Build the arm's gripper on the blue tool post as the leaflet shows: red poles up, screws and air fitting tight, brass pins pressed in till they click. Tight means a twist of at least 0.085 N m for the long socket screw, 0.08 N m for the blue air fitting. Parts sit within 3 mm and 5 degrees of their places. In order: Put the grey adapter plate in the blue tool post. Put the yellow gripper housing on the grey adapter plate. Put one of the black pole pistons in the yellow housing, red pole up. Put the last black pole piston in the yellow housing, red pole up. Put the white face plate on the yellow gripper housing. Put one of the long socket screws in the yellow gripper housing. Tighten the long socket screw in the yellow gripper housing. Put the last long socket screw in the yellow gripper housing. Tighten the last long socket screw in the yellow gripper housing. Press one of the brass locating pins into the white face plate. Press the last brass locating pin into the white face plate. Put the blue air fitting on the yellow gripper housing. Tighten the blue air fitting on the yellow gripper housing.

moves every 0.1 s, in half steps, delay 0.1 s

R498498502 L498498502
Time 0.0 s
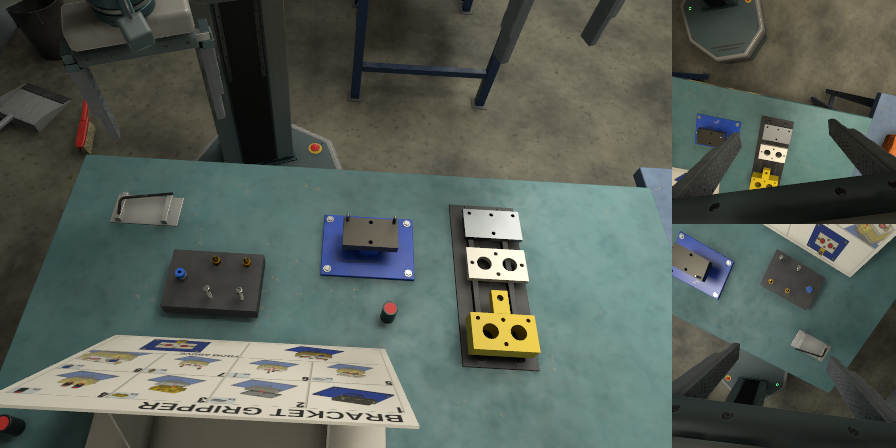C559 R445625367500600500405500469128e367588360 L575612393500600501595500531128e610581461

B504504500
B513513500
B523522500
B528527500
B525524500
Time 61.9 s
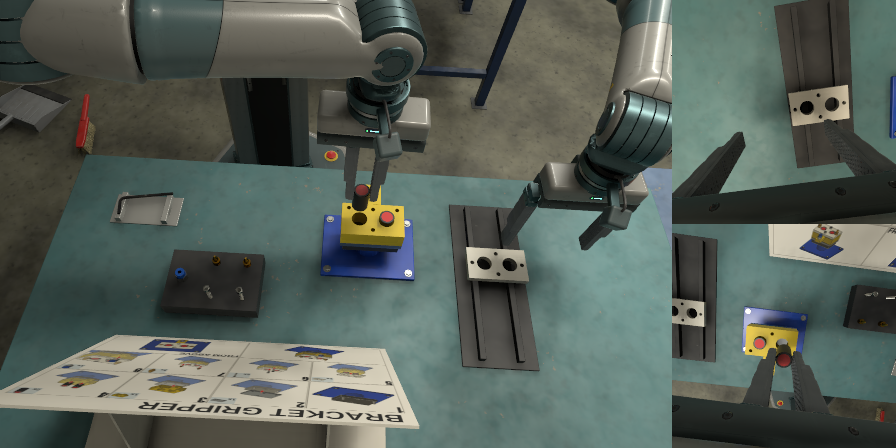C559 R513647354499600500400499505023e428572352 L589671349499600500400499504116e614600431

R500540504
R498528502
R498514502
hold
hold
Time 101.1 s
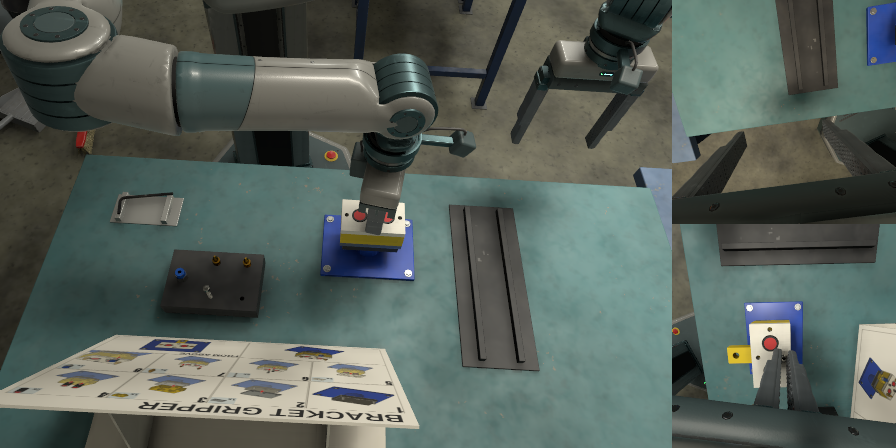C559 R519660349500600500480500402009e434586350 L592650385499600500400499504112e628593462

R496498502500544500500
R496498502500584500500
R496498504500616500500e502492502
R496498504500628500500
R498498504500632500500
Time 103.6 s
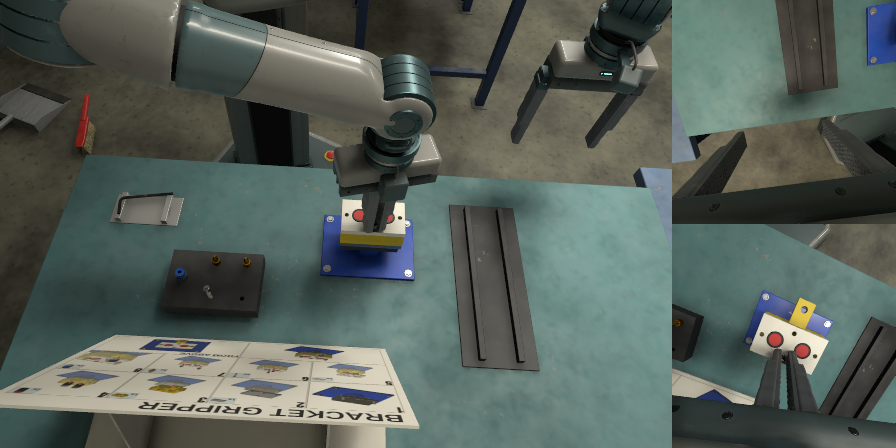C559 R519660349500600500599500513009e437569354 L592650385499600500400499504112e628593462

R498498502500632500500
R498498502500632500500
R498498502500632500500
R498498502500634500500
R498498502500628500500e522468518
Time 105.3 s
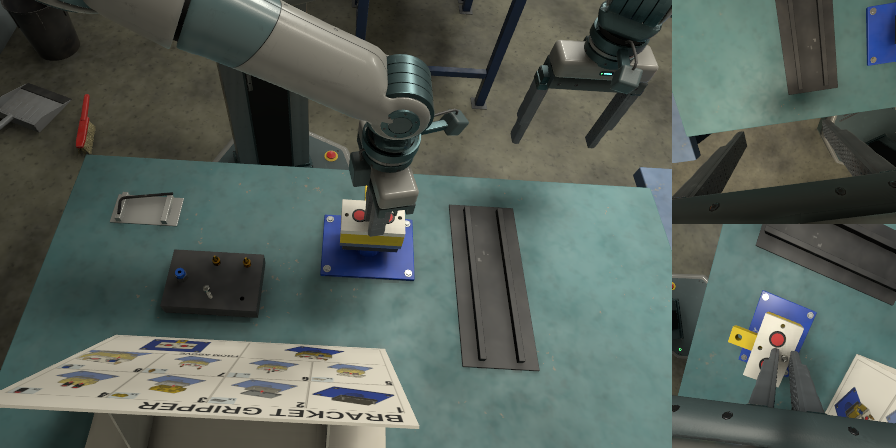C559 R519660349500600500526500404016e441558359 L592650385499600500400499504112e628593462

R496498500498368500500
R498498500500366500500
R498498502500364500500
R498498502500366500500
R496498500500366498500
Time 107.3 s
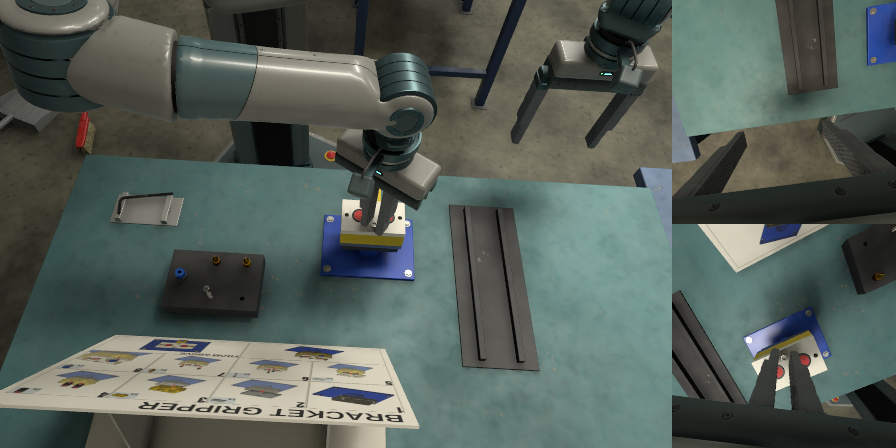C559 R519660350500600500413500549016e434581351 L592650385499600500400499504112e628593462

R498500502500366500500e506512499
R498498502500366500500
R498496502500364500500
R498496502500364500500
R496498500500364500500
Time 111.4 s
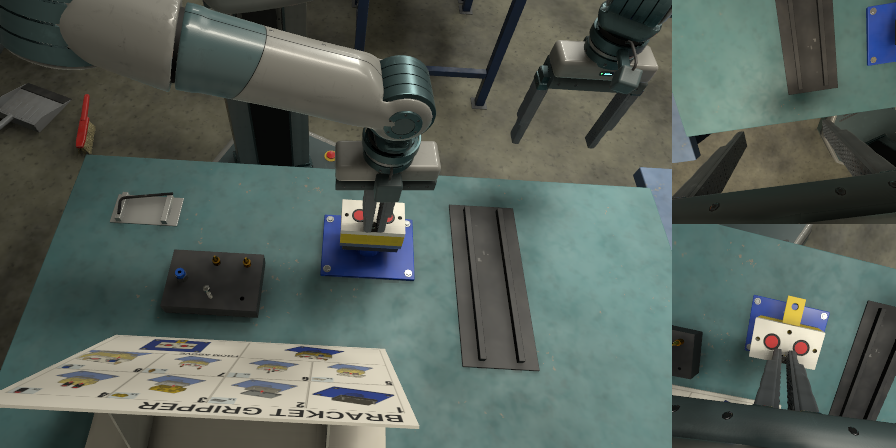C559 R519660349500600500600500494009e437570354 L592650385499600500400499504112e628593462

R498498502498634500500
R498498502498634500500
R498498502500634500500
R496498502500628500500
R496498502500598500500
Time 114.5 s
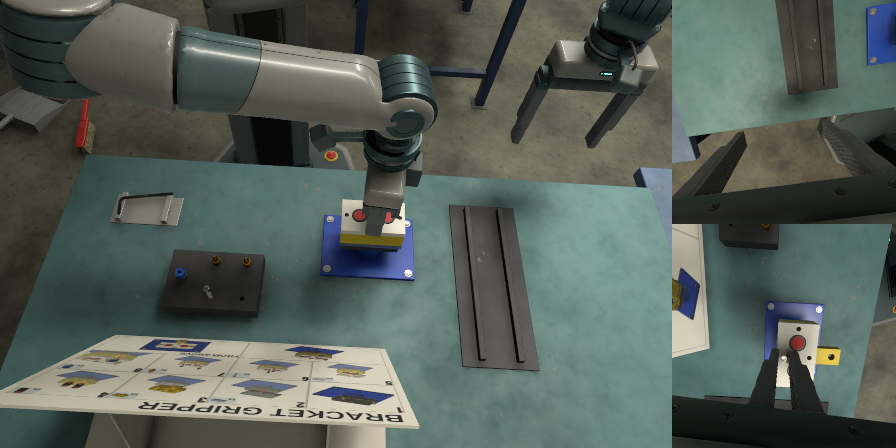C559 R519661350500600500502500600016e435578352 L592650385499600500400499504112e628593462

R498498502500364500500
R496498502500364500500
R498498502500364500500
R498498500500364500500
R496500502500364500500
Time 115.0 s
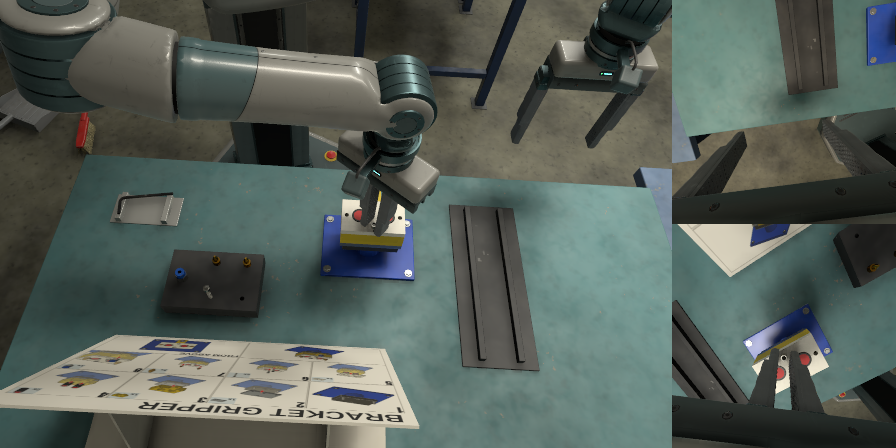C559 R519660350500600500418500557016e434581351 L592650385499600500400499504112e628593462

R498498502500366500500e500516498
R496498502500366500500
R498498502500364500500
R498498502500364500500
R498498502500364500500
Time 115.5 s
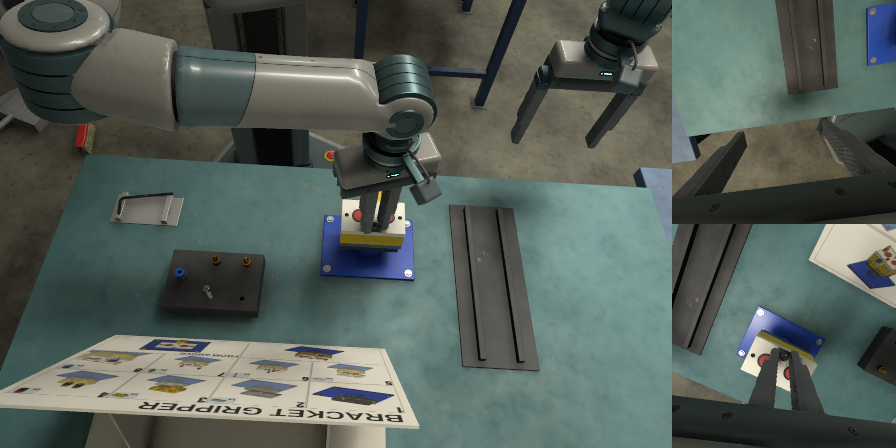C559 R518661349500600500407500462016e434585351 L592650385499600500400499504112e628593462

R496498500500366500500e502510500
R496498500500372500500
R498498500500408500500
hold
hold
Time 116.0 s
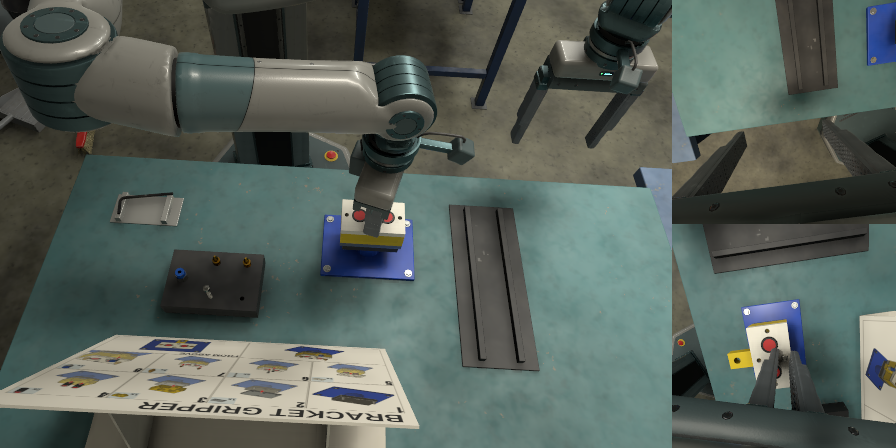C559 R519661349500600501474500403016e434587350 L592650385499600500400499504112e628593462

R496498502500496500484
R496498502
hold
hold
R496498502500508500500
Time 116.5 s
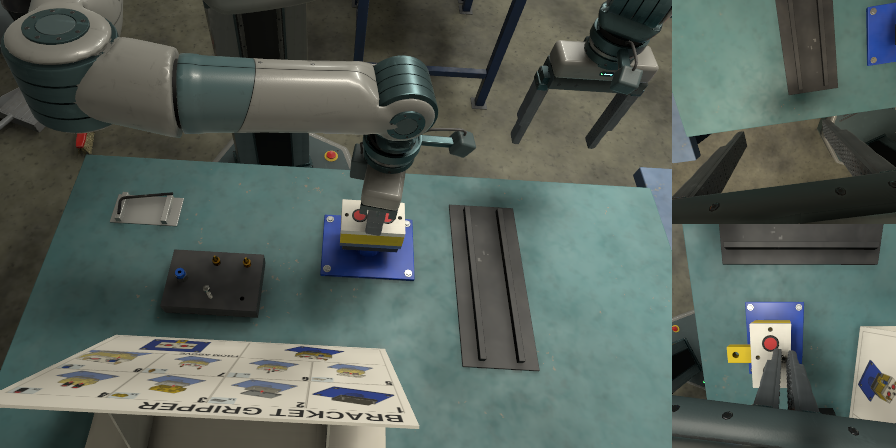C559 R519661349500600500482500402009e434587350 L592650385499600500400499504112e628593462

R496498502500544500500
R496498502500584500500
R496498502500616500500
R496498502500630500500e502490502
R496498504500634500500
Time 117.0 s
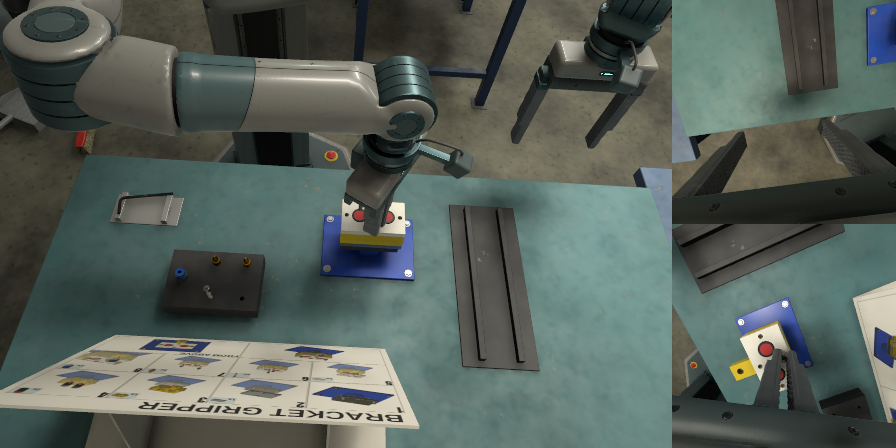C559 R519661349500600500439500421009e434586350 L592650385499600500400499504112e628593462

R496498504500634500500
R496498504500634500500
R498498504500634500500
R498498504500634500500e508488503
R498498504500634500500
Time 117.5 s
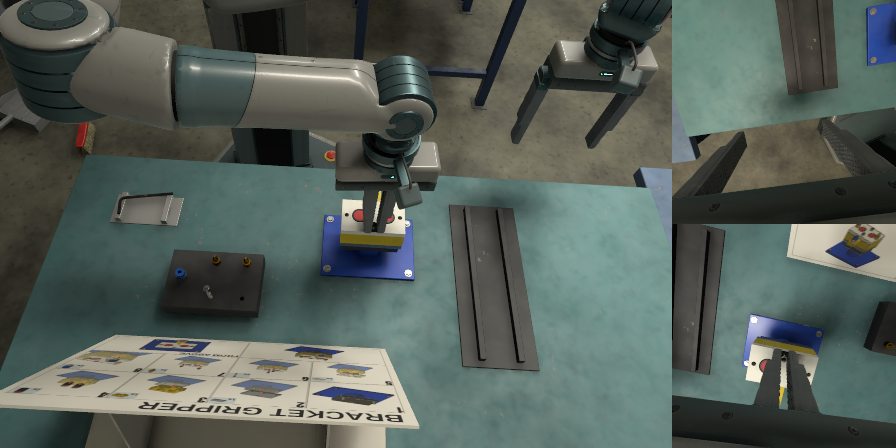C559 R518661349500600500400500507009e434584351 L592650385499600500400499504112e628593462

R498498504500634500500
R498498504500632500500
R498498504500632498500e506484503
R498498504500632498500
R498498502500634498500
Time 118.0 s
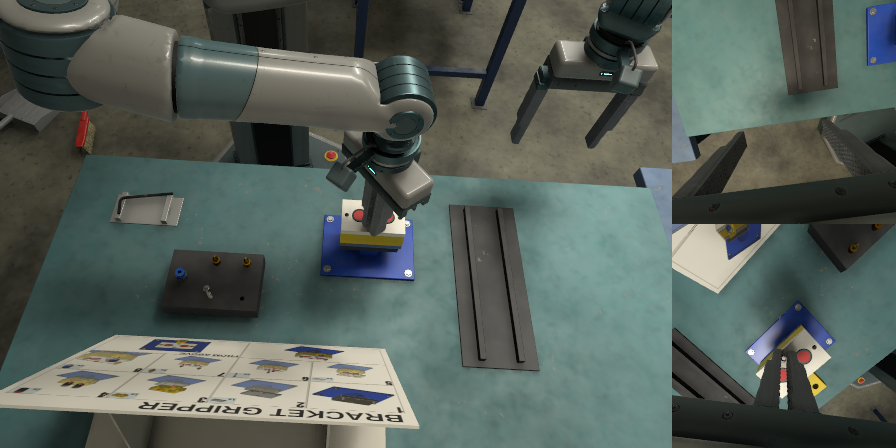C559 R519661350500600500449500586009e435580351 L592650385499600500400499504112e628593462

R498498502500634500500
R500498502500634500500
R500498502500632500500e511480507
R500498502500632498500
R500498502498634498500
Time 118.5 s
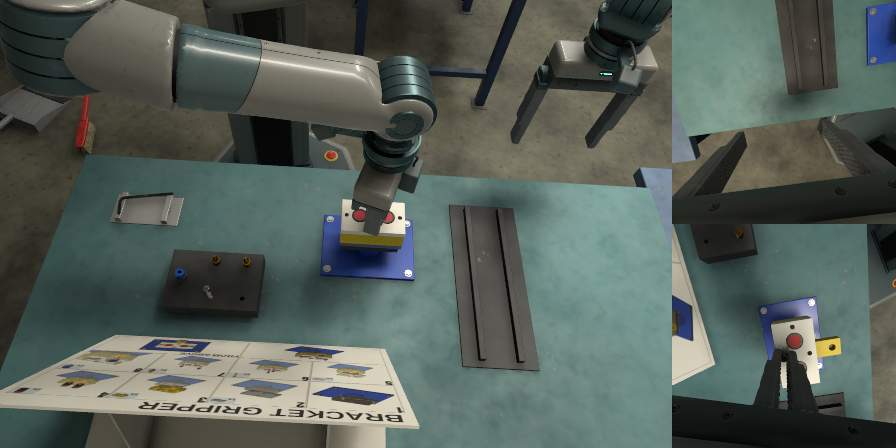C559 R519661349499600500543500590009e436576352 L592650385499600500400499504112e628593462

R500498502498634500500
R498498502500634500500
R498498502500632500500
R498498502500632498500
R498498502498634500500e513474511
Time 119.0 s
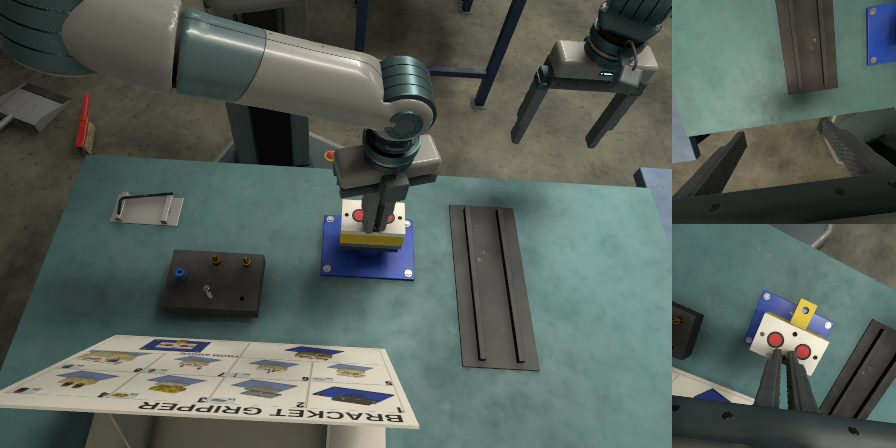C559 R519661349499600500599501515009e437571354 L592650385499600500400499504112e628593462

R498498502498634500500
R498498502500634500500
R498498502500632500500
R496498502500634500500
R496498502500628500500
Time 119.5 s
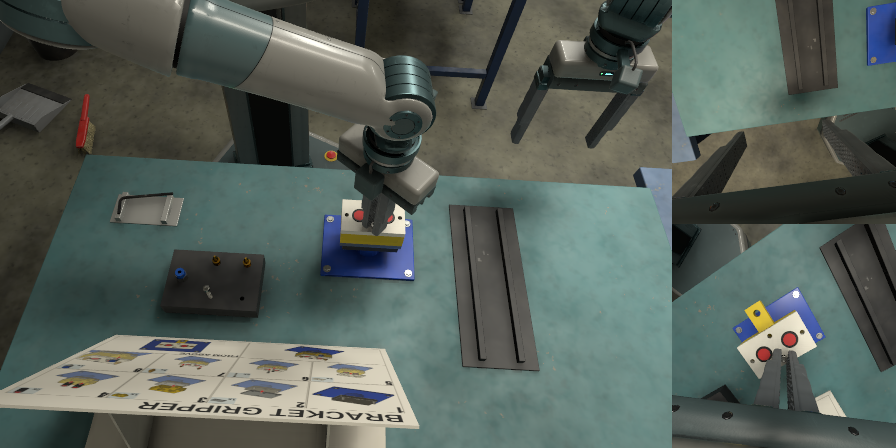C559 R519661349500600500568500427009e439565356 L592650385499600500400499504112e628593462

R496498502500600500500e515476513
R496498502500564500515
R496498502500532500507
hold
hold
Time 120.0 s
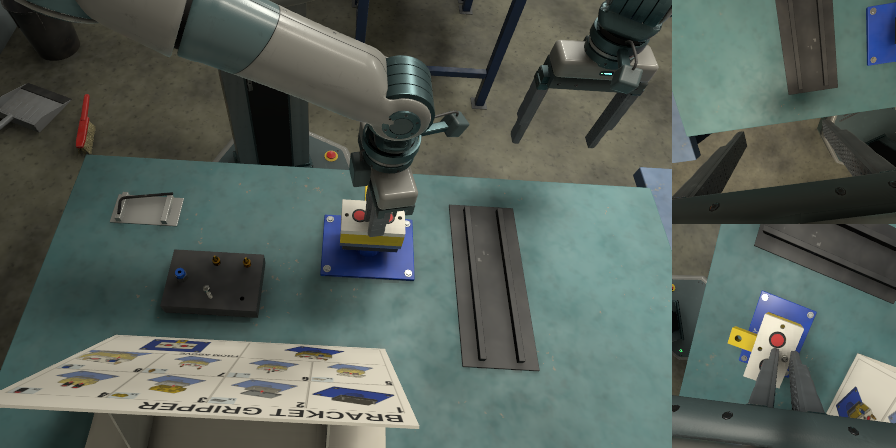C559 R519661349500600500517500401016e441560358 L592650385499600500400499504112e628593462

hold
hold
R498498500500454500500
R498498502500410500500
R498498502500376500500
R496498500500364500500
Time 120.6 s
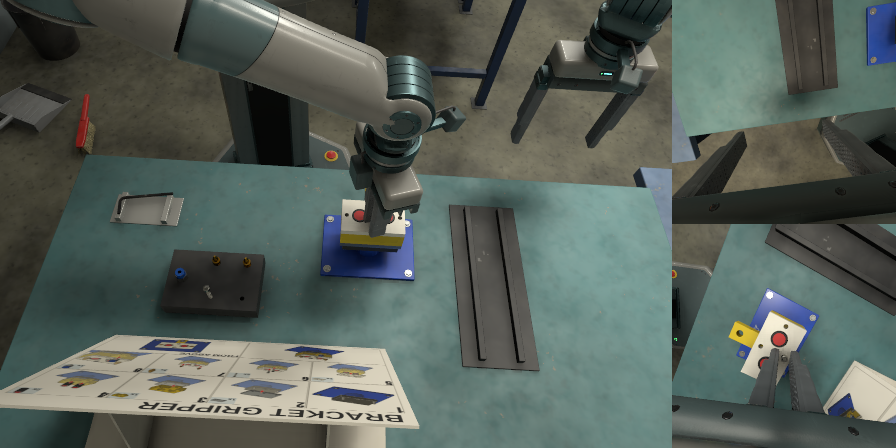C559 R519661349499600500537501407016e440562358 L592650385499600500400499504112e628593462

R498498502500362500500
R498498502500360500500
R498498502500360498500
R496500500500360498500
R496498500500362500500e495526492
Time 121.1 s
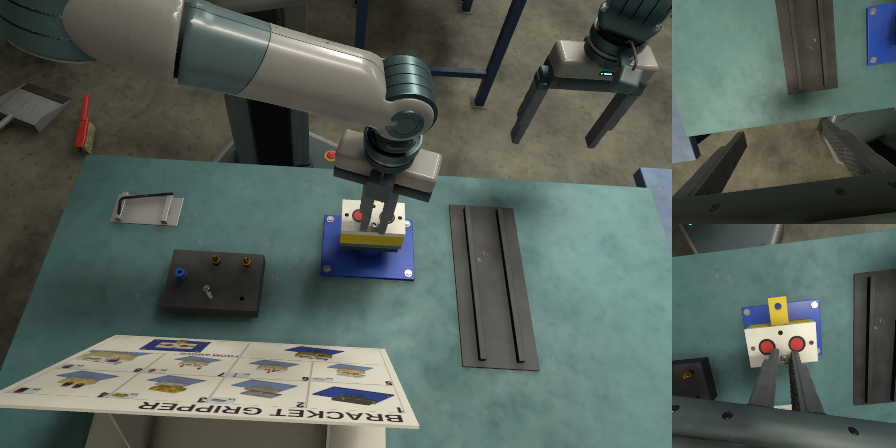C559 R519661349499600500598501481016e437569354 L592650385499600500400499504112e628593462

R498498502500362500500
R498498502500362500500
R498498502500360500500
R496500500500360500500
R496498502500360500500
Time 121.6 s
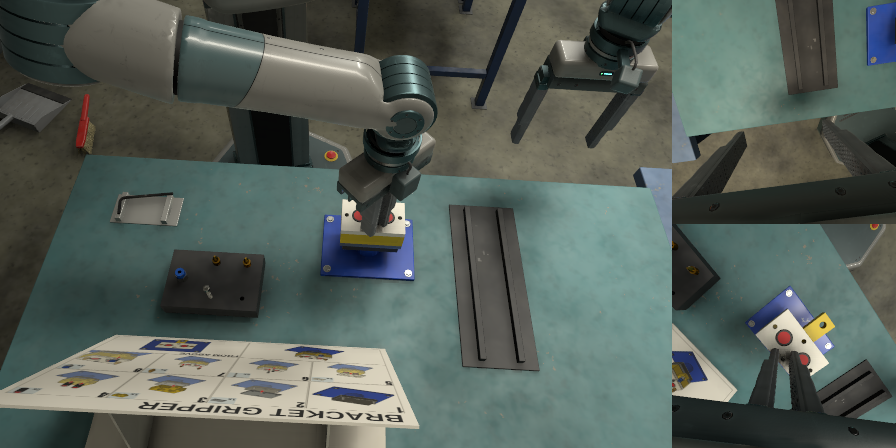C559 R519661350500600500568501574016e436575353 L592650385499600500400499504112e628593462

R496500502500362500500
R498498502500362500500e500520496
R498498502500360500500
R498498502500360500500
R498498502502360500500
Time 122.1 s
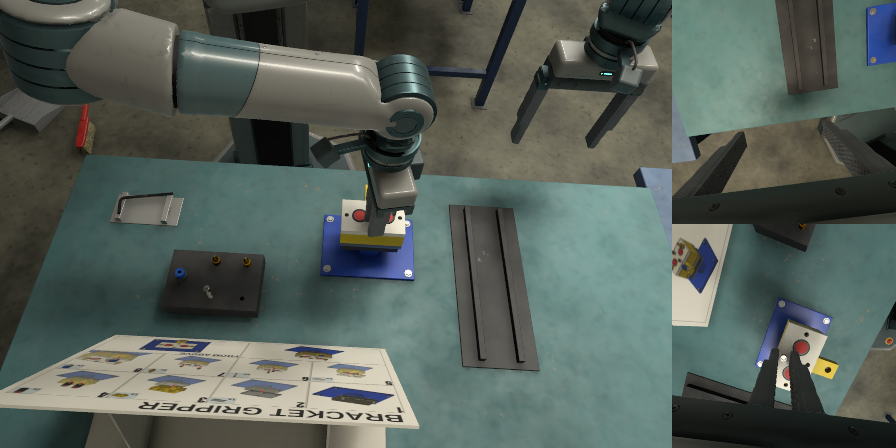C559 R519661350500600499473501596016e435579352 L592650385499600500400499504112e628593462

R498498500500362500500
R498498500500362500500
R498500502500360500500e504512500
R498498502500360500500
R496498502500368500500
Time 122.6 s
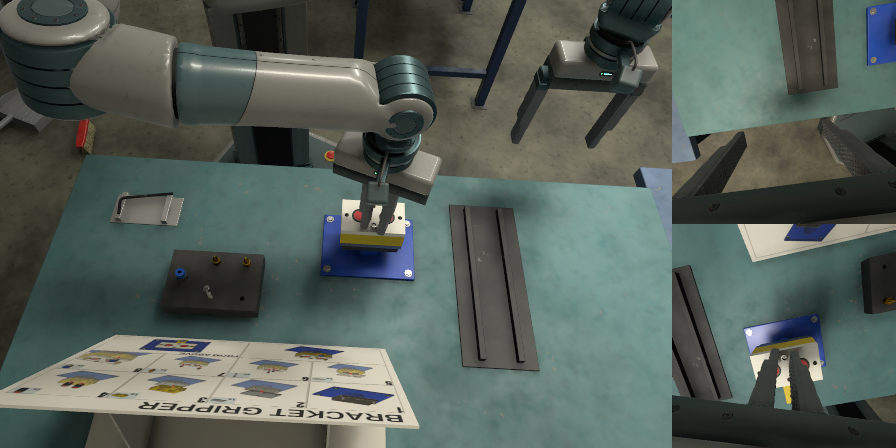C559 R519661350500600500404500527016e434583351 L592650385499600500400499504112e628593462

R496498502500406500500
R496498500500450500500
hold
R498498502500496500484
R498498502
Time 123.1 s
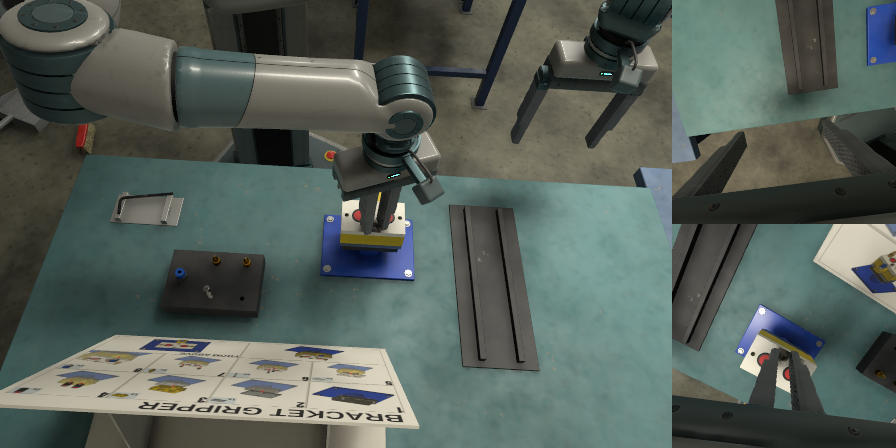C559 R518661349500600500406500466016e434584351 L592650385499600500400499504112e628593462

hold
hold
R498498502500508500500
R498498502500544500500
R498498502500586500500
R498498502500618500500
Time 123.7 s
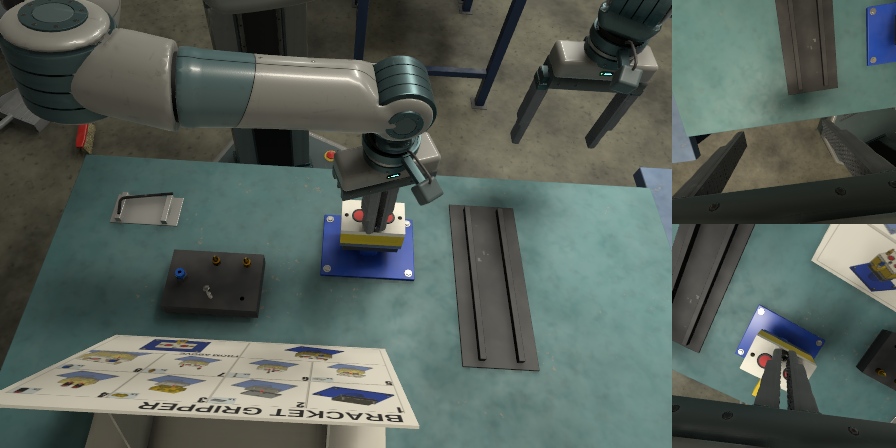C559 R518661349500600500404500473009e434584351 L592650385499600500400499504112e628593462

R498498502500632500500
R498498502500636500500
R498498502500636500500e506484503
R498498502500636500500
R498498502500636500500
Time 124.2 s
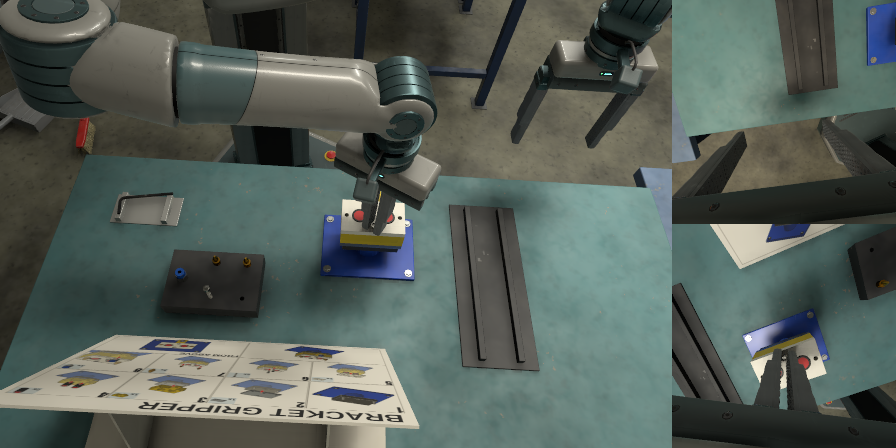C559 R519661350500600500420500560009e435582351 L592650385499600500400499504112e628593462

R498498502500638500500
R498498502500638500500
R498498502498638500500
R498498502500636500500e511478507
R498498502500636500500
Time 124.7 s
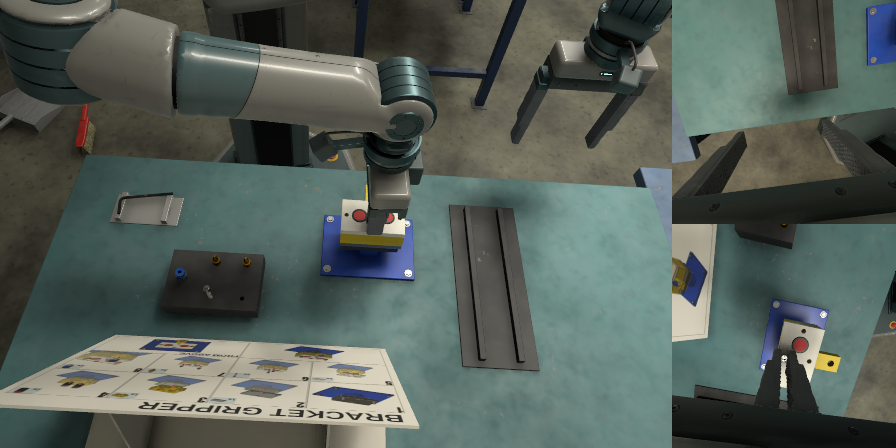C559 R519661350500600500508500600009e435578352 L592650385499600500400499504112e628593462

R498498502500636500500
R496498504500638500500
R496498504500638500500
R496498504500638500500
R498498502500638500500
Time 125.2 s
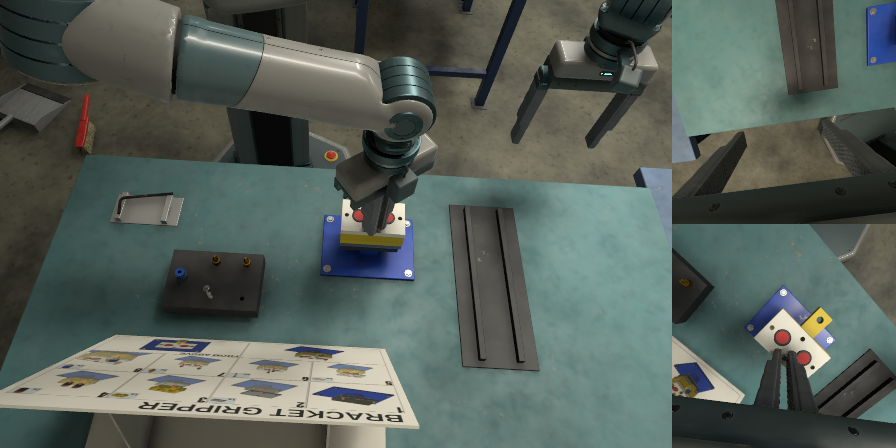C559 R519661349500600500588500548009e436573353 L592650385499600500400499504112e628593462

R498498502500638500500
R498498500498638500500
R498498500500636500500e515470513
R498498502500636500500
R498498500500638500500
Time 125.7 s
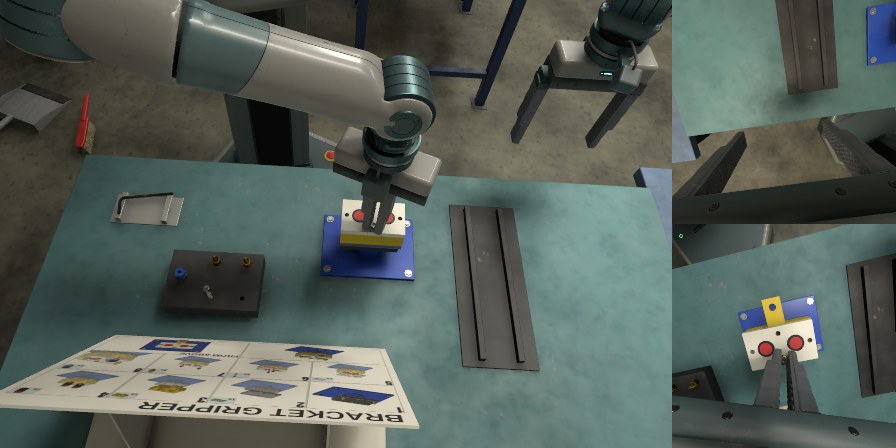C559 R519661349500600500588500452009e438567355 L592650385499600500400499504112e628593462

R496498500500632500500
R496498500500602500500
R496498500500566500514
R496498502500534500507
hold
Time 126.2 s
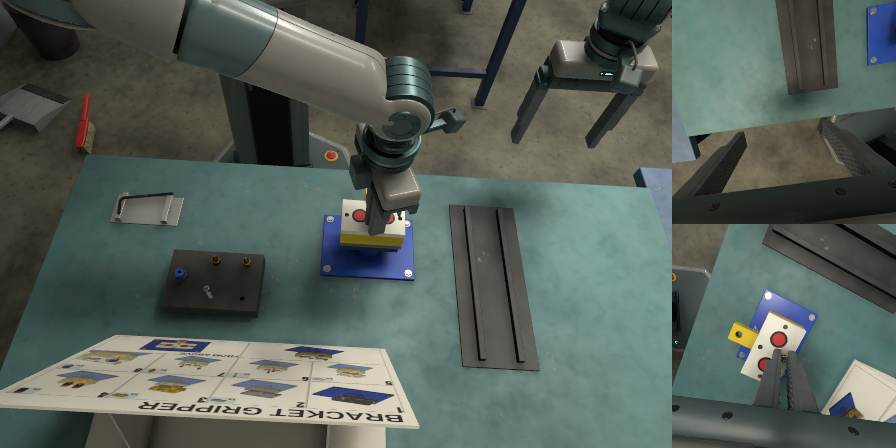C559 R519661349500600500523500403014e440561358 L592650385499600500400499504112e628593462

R498498502
hold
hold
R498498502500454500500
R498496502500408500500
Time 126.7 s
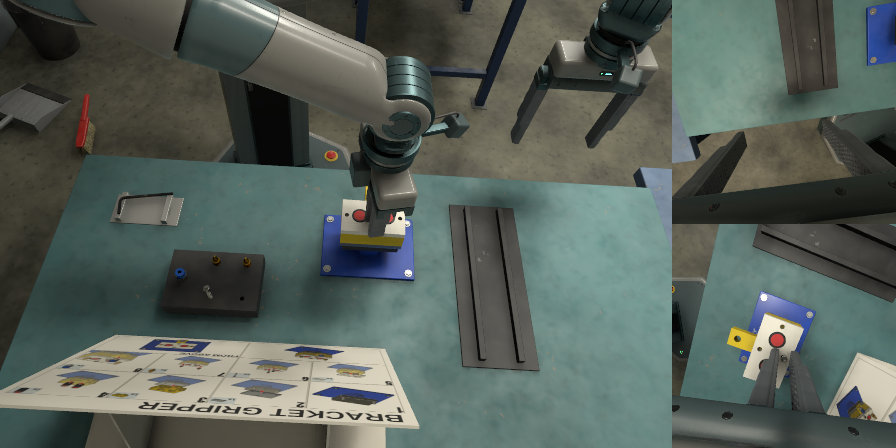C559 R519661349500600500518500402016e440561358 L592650385499600500400499504112e628593462

R496496500500372500500
R496496500500360500500
R496496500500358500500
R496496502500358500500
R496496502500358500500
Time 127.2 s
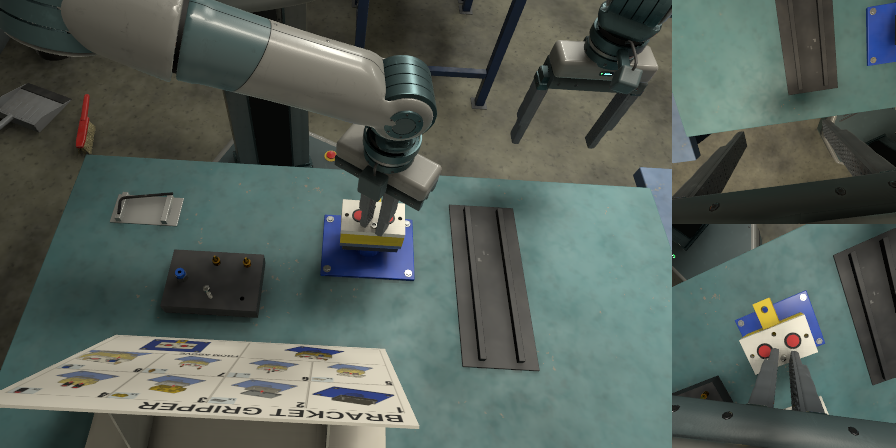C559 R519660349499600500589501455016e438567355 L592650385499600500400499504112e628593462

R498494502500364498500
R496484500500400498500
R490472499500440500506
R473468495500462500500e478486498
R455474488500464500500
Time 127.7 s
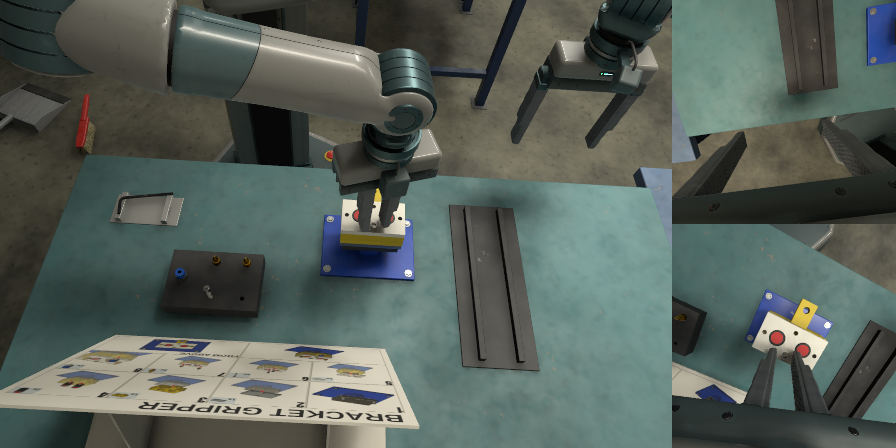C559 R519658349500600500596500529022e435571353 L592650385499600500400499504112e628593462

R434486481500458500500
R419496476500456500500
R409502473500454500500
R402506470500454500500
R400508468500454500500
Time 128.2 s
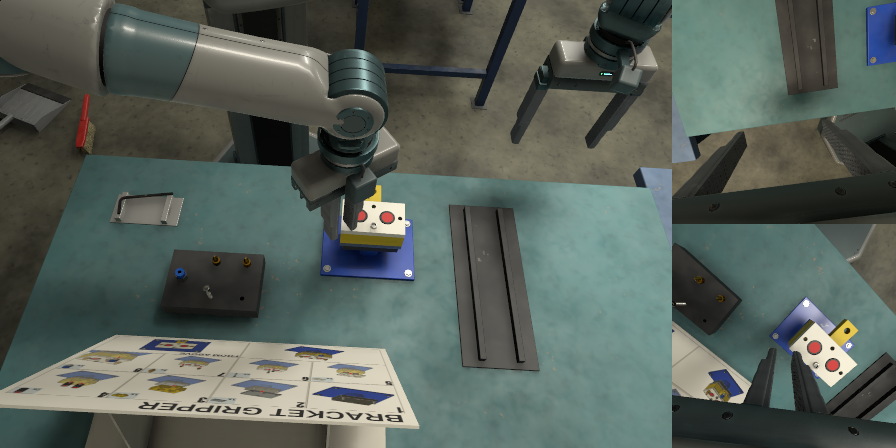C559 R504656344500600499582500557022e422570351 L592650385499600500400499504112e628593462

R398510468500454500500
R398512466500454500500
R396514466500454500500
R396518468500454502500e414518507
R398522470500454502500e420520508
